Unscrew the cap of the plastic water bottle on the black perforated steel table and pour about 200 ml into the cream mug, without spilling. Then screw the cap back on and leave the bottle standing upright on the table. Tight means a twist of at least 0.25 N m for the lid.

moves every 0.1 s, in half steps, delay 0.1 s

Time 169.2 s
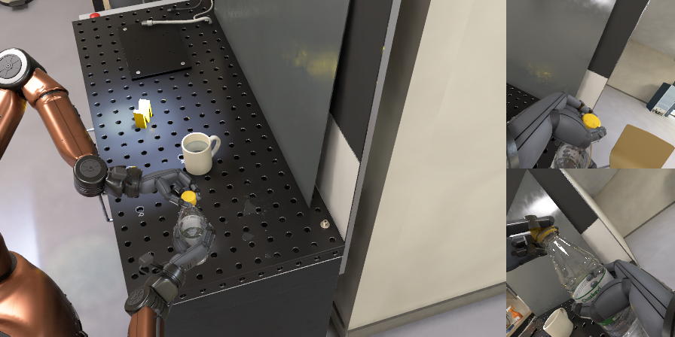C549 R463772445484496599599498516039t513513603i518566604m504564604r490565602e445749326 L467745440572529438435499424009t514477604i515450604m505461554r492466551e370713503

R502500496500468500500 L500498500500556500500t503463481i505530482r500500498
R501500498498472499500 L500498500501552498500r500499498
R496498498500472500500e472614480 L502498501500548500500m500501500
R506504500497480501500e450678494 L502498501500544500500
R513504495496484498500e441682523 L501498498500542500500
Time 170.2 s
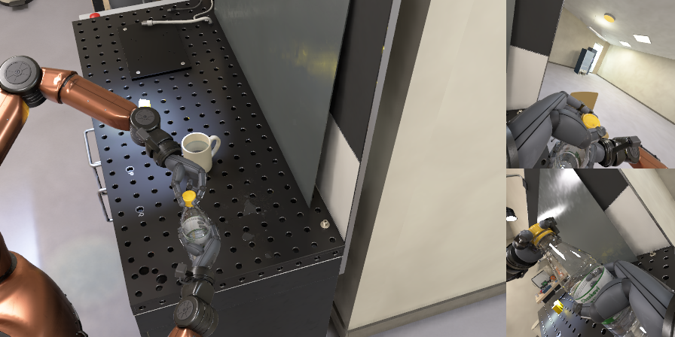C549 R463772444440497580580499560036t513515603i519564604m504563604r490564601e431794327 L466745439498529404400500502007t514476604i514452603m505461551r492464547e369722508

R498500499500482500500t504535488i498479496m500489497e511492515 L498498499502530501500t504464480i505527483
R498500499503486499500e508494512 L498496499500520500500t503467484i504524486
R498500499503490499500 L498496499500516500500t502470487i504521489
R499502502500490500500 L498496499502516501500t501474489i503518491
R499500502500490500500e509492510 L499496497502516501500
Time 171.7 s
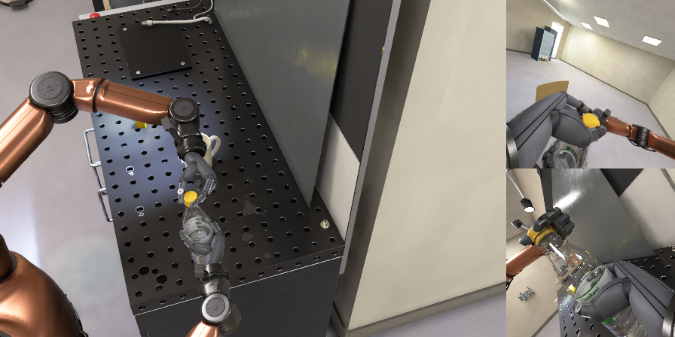C549 R463772443425497566566498575036t513515603i517565604m504562604r490563601e436789333 L465745439462529412408500540007t515476604i514450604m505462550r492464547e386728501

hold
hold
R497500501502496501500e505494504 L501498503t500481494i502515494m500500502
R497502503501494503500e507490505 L500496506t500494499i500505499m500500501
R499502502 L503496508t500501500i500499500
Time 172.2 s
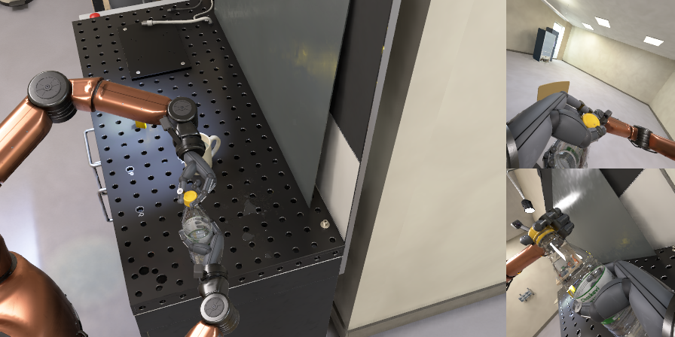C549 R463772443424496565565498576036t514515603i517565604m504562604r490563601e436789333 L465745439462529412408500540008t514476604i514449604m505462550r492464547e385728502

L503496508t500503500i500497500
L501496507502500501500t500505499i500495500
L501496507502498501500t500515499i500482500m500501504r500501504
R498498499501504498500t501535488r500494499 L501496507500490500500t499514500i500480500m500501505r500502505
R498498499501512498500e497496481 L500498506500480500500t499509501i500484500m500502507r500502506
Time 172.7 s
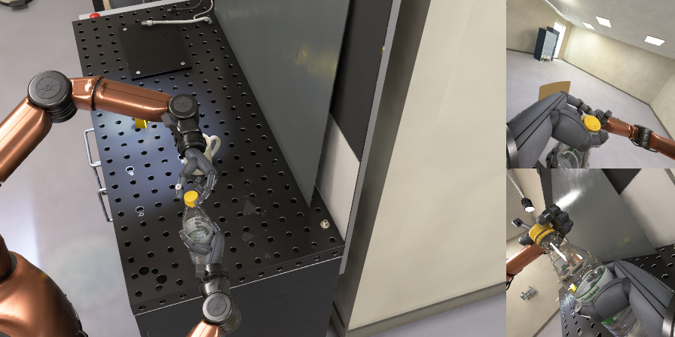C549 R463773443423496564564499577035t514515603i517565604m503562604r490563601e437788333 L466744441463529412408499539024t514486604i514437605m505462553r492465549e385728501

R498498499500520500500 L494498504500466500500i499496500m500500505r500501505
R496496498500524500500 L493498501500456500500i499502500m500500505
R496496500500522500500 L493500501500462500500m500500504
R497498501500516500500 L495502502500474500500
L497502501500486500500m500500502
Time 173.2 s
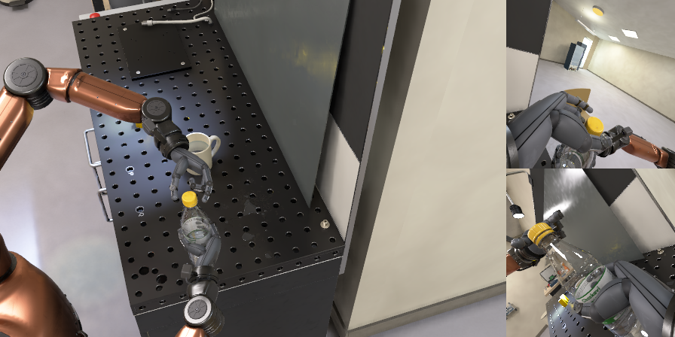C549 R463773444436496577577499564035t512516603i517564604m503562604r489563601e435787326 L466744442492529405400500509033t513492605i513429605m505463561r492466555e373722506

R500498500500502500500
hold
L500498500
L501498498t500496500i500506501
L503504493
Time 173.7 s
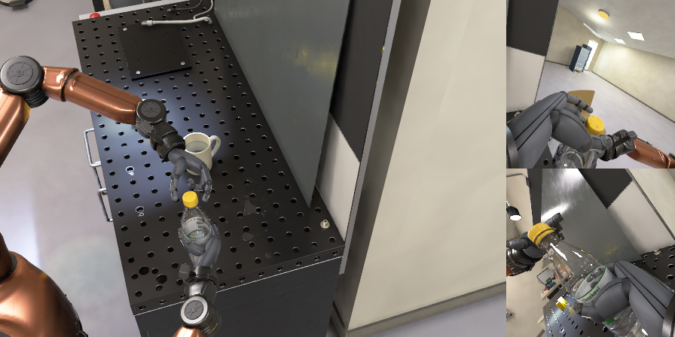C549 R463773444438496578578499562035t512516603i517564604m503562604r489563601e435787325 L466744442495529405400500505033t513492605i513430605m505463562r492466555e370722507

L505508489i500505500
L504506491t499496500i500505500
L500502494t499496500i500506500
Lt500496500
L499500497t500495500i500506500
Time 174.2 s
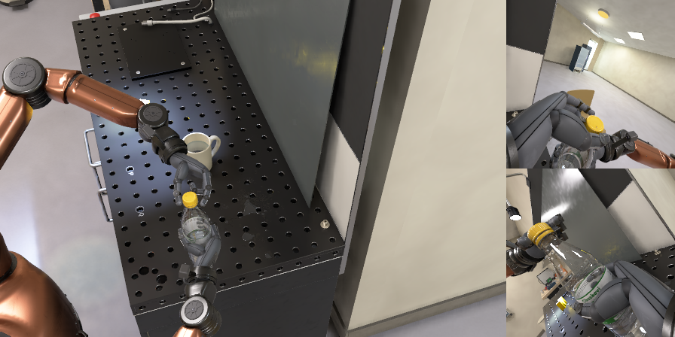C549 R463773444438496578578499562035t512516603i517564604m503562604r489563601e435787325 L467745440495529405400500505022t512486605i513439606m505463562r492466555e372722507

L500500496t500495500i500507500
Lt500499500i500507500
L498500495i500507500
Li501507499
Rt505535488 L500500496i501507500
